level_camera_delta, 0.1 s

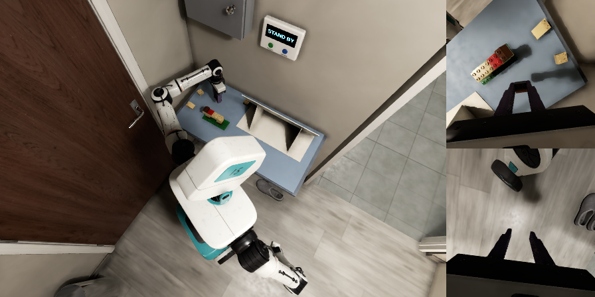R 258 1688 -13, 0 100 0, 42 0 91, 50. L -59 1174 831, 0 100 0, -48 0 88, 31. Base. Camera 2128, -2 92 40, 100 2 0

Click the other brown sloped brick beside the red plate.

R500500500 L502495488500517500470 B500500500
